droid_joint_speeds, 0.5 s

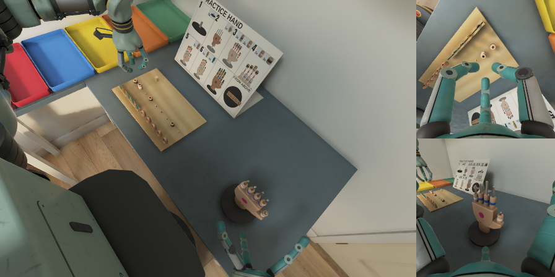R joints -26 42 -10 141 48 -13 109, 357 -145 164, 76 64 0, 56 -66 -50, 142, tips 0 -109 127, 96 55 129, -96 55 129. L joints 75 78 -79 92 -126 105 58, 421 533 127, 0 -1 -100, 21 98 -1, 27, tips 0 22 147, 19 -11 146, -19 -11 146. Torso joints 357. Base. Camera 199 -54 690, 38 29 -88, 75 -65 11

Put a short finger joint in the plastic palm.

[0.00, 0.00, 0.00, 0.00, 0.00, 0.00, 0.00, 0.00, 0.000, 0.000, 0.000, 0.000, 0.000, 0.000, 0.000, 0.000, 0.000, -0.26, -0.05, -0.01, -0.24, 0.14, -0.37, -0.02, 0.81, 0.000, 0.000, 0.000, 0.000, 0.000, 0.000, 0.000, 0.000, 0.000, 0.000, 0.000, 0.000, 0.000]
